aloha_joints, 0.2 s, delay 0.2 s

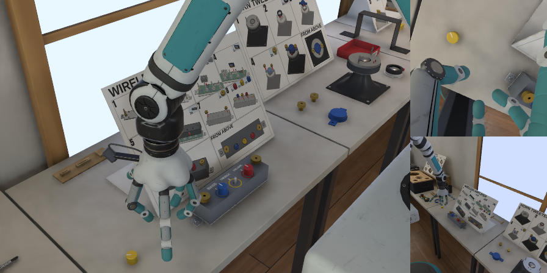R joints -21 29 121 -1 30 136, 476 159 904, 0 -1 -100, -41 -91 1, 43, tips 0 -33 146, 111 -36 131, 17 23 146, -16 23 146, -111 -36 130. Torso joints 728. Base. Camera 14 549 1505, 55 -60 -58, -73 -68 0
[-0.367, 0.505, 2.104, -0.015, 0.529, 2.369, 0.27, 0.000, -0.033, 0.146, 0.111, -0.036, 0.131, 0.017, 0.023, 0.146, -0.016, 0.023, 0.146, -0.111, -0.036, 0.130, 0.728, 0.000, 0.000, 0.000]

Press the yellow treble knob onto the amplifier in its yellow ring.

[-0.439, 0.588, 2.003, 0.001, 0.548, 2.469, 0.26, 0.000, -0.030, 0.147, 0.113, -0.037, 0.129, 0.018, 0.024, 0.146, -0.018, 0.024, 0.147, -0.113, -0.036, 0.130, 0.728, 0.000, 0.000, 0.000]
